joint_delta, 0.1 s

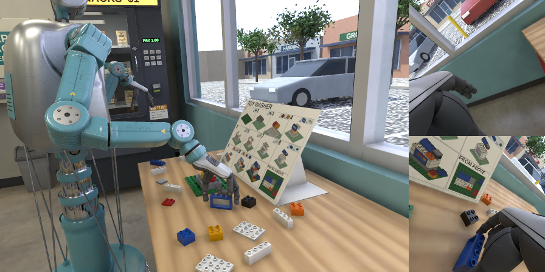R joints -33 29 33 105 12 -56 54, 227 -599 29, 0 -1 -100, 47 -88 1, 53, tips 15 1 125, 15 93 126, 6 43 75. L joints 18 -6 -27 137 -18 -115 15, 396 104 242, 0 0 -100, -100 0 0, 96, tips 15 12 123, 21 -106 124, 4 -106 125. Torso joints 319. Base. Camera -250 -1079 385, 65 72 -24, 73 -68 -7

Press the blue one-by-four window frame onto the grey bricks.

R500500500500500500500490t500509500i500491500m500500500 B500500500
